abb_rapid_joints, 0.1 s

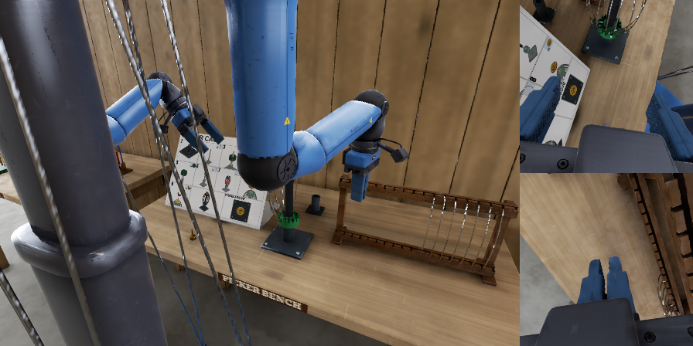R joints 25 -7 112 0 -105 -97, 359 -344 962, 0 0 -100, 95 -30 0, 8. L joints 4 -14 124 44 -104 -75, 353 83 1057, 6 -67 -74, -100 -9 0, 94. Torso joints 841. Base. Camera -331 -381 1309, 84 38 -40, 40 -92 -3
T_ROB_R: MoveAbsJ [24.8,-7.2,111.8,0.1,-104.7,-97.3], vmax, fine, tool0;
T_ROB_R: g_MoveTo 8.1;
T_ROB_L: MoveAbsJ [3.6,-13.7,124.5,43.8,-104.3,-74.6], vmax, fine, tool0;
T_ROB_L: g_MoveTo 94.0;
Set_torso [841.2];
Set_base [0.0,0.0,0.0];

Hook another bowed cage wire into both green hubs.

T_ROB_R: MoveAbsJ [28.6,-6.3,110.3,0.2,-104.0,-92.3], vmax, fine, tool0;
T_ROB_R: g_MoveTo 9.0;
